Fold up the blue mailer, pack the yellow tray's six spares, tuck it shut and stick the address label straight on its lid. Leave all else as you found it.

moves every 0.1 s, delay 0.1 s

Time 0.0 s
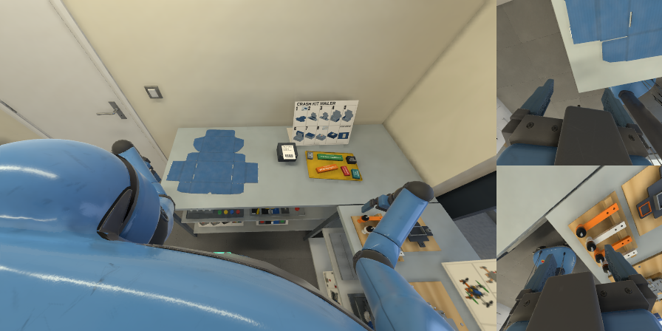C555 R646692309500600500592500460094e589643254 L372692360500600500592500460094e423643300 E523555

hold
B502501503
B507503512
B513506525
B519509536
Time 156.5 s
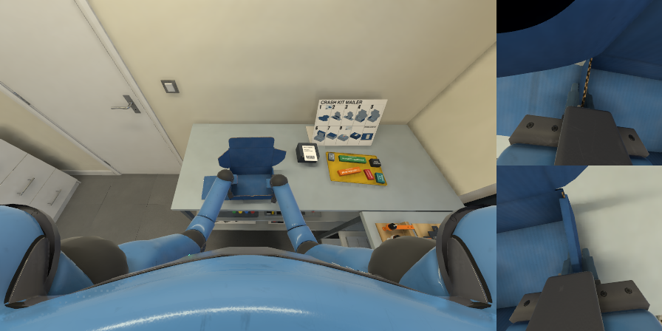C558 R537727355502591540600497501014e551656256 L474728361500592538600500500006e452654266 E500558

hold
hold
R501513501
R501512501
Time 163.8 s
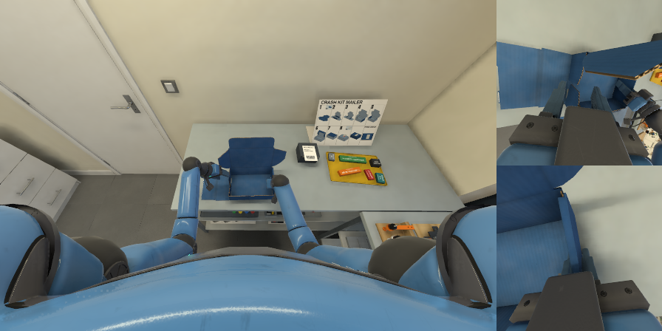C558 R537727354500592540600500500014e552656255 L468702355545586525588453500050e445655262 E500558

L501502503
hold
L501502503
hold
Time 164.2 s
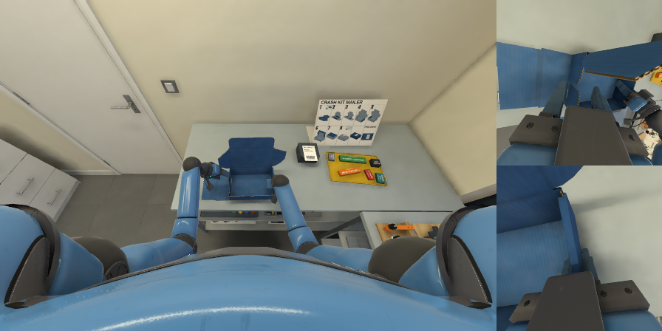C558 R537727354500592540600500500014e552656255 L468702355545586524588453501050e445655262 E500558

hold
hold
hold
hold
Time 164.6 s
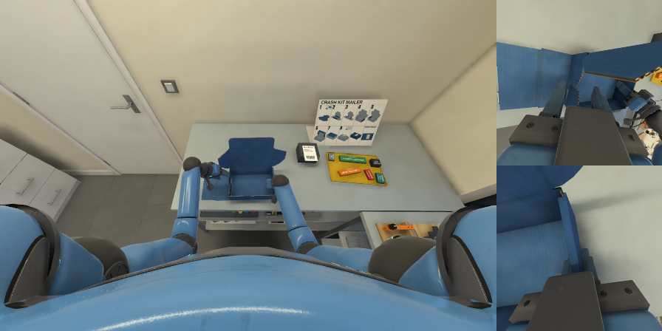C558 R537727354500592540600500500014e552656255 L468702355545586524588453500050e445655262 E500558

R501511502501500500503
hold
hold
hold
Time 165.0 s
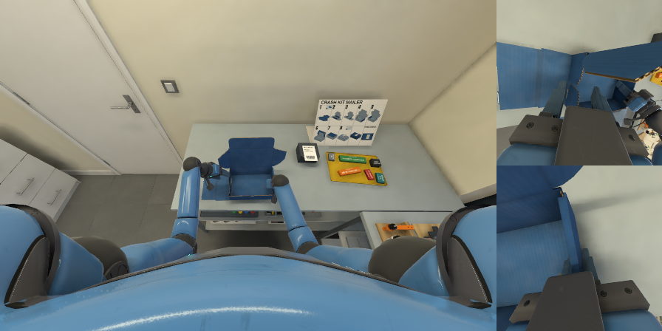C558 R537727354500592540600500500017e552656255 L468702355545586525588453500050e445655262 E500558

hold
hold
R501510502502500500500
R501510503503500500500
R501509504505500500500
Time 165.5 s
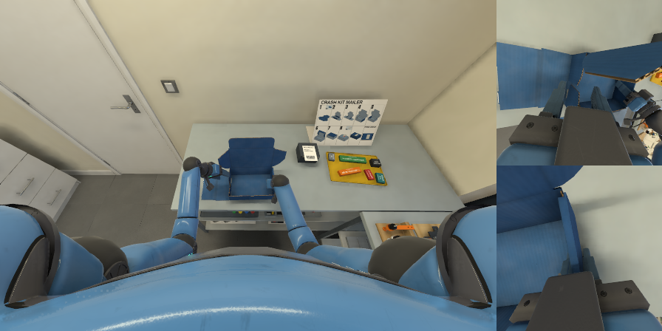C558 R537727354499591541600500501017e552656255 L468702355545586524588453501050e445655262 E500558

R501509504507500500500
R501509504507500500500
R501509504507500500500
R501509503506500500500
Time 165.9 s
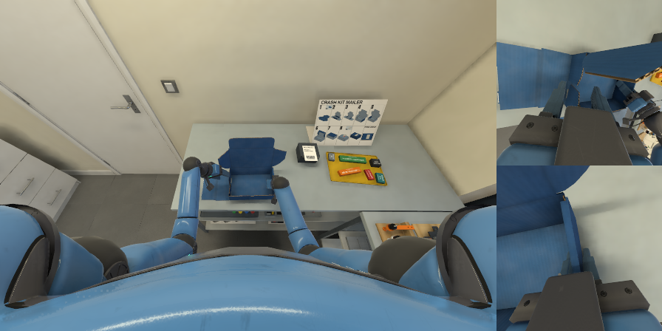C558 R537726356499588548600500501017e552656252 L468702355545586525588453501050e445655262 E500558

hold
R502511502503500500500
hold
hold
L501501503501499501496
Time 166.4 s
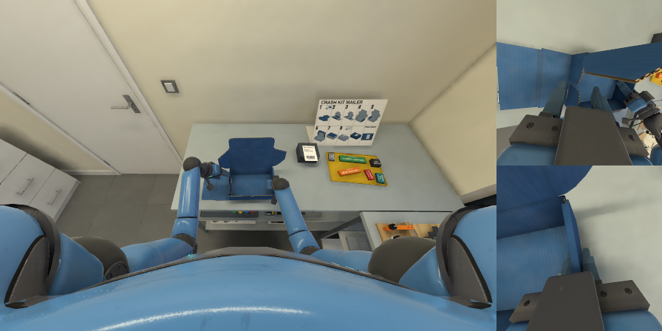C558 R537726356499587549600501501017e552656251 L468702355545586524588453501050e445655262 E500558

L501500504503498503486
L502500505506498507500
L502499506509497509476
L501499507510496510500
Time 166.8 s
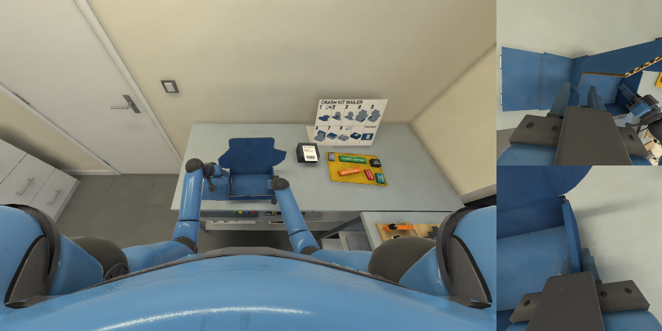C558 R537726356499587549600501501017e552656251 L468702356537587534592461500025e446656257 E500558

L501498507511496511488
L501498507511496511500
L500497508511496511494
L500497510511496511500
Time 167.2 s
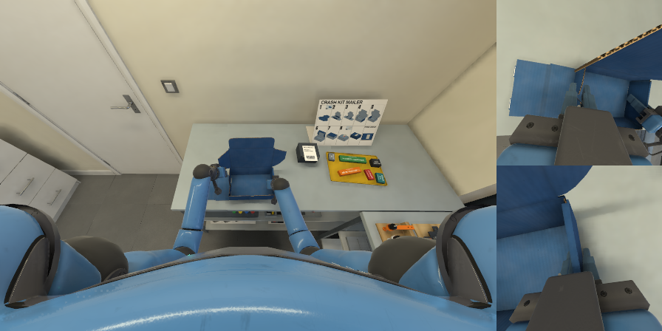C558 R537726356499587549600501501017e552656252 L468700359520584550597477500004e447656251 E500558

L499498512511497510500
L497500517509498506500
L495501522507498502500
L494501524506499500500
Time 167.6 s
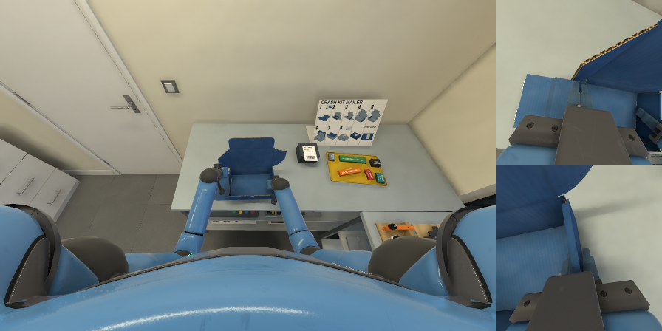C558 R537726356499587549600501501017e552656252 L467699365510577563599486502004e447656251 E500558

L494503524505499500500
L495504524503499500500
L496504524502500500500
L496505522
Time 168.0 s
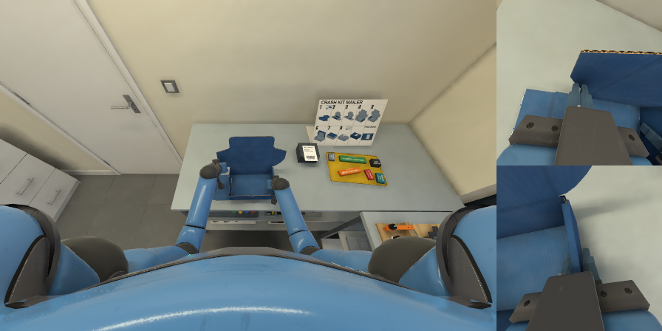C558 R537726356499587549600501501017e552656251 L465700375510574567599486501004e448656257 E500558

L496505520
L498504515
L499503510
L499503506
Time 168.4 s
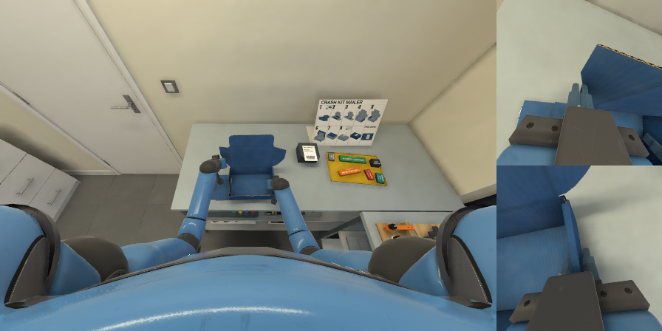C558 R537726356499587549600501500017e552656251 L463701380510574567599486501004e448655262 E500558

L500502504
hold
hold
L499502498498500500500
L496502492497500500500
